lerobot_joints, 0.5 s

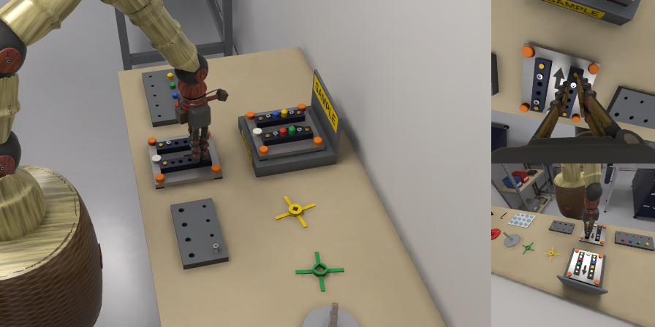R joints -30 19 40 92 0 28 -168, 487 264 64, 0 0 -100, 30 -95 0, 18. Torso joints 265. Base. Camera 308 -1055 1298, 17 70 -69, 97 -23 0
{"j1.pos": -29.9, "j2.pos": 19.0, "j3.pos": 39.9, "j4.pos": 92.4, "j5.pos": 0.1, "j6.pos": 28.1, "j7.pos": -167.6, "grip.pos": 13, "t1.pos": 264.6, "forward.pos": 0.0, "left.pos": 0.0, "turn_left.pos": 0.0}

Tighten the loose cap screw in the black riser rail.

{"j1.pos": -29.9, "j2.pos": 19.0, "j3.pos": 39.9, "j4.pos": 92.4, "j5.pos": 0.2, "j6.pos": 28.1, "j7.pos": -167.4, "grip.pos": 0, "t1.pos": 264.6, "forward.pos": 0.0, "left.pos": 0.0, "turn_left.pos": 0.0}
